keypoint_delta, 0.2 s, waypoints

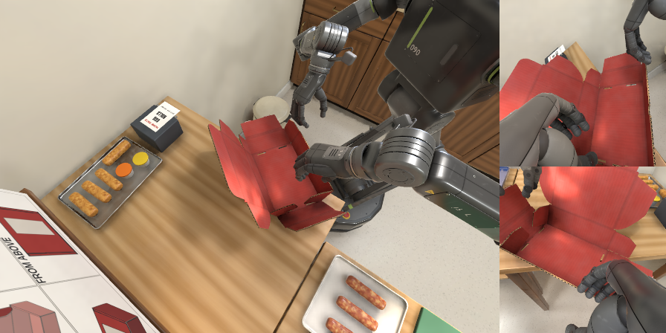R 197 564 478, 38 88 -29, -88 23 -42, 46, tips 15 17 124, 21 77 126, 4 77 125, -13 78 121, -27 80 110. L 160 501 255, 0 100 0, 81 0 -59, 30, tips 15 -24 124, 21 -69 125, 4 -70 125, -12 -70 121, -28 -72 110. Base. Camera 1539, -1 88 48, 100 1 0

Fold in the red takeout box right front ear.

R501500499503499501495500498t500500500i500499500m500500500r500500500l500500500 L501500499503500497496500502t501500500i500500500m500500500r500500500l500500500 B522459507
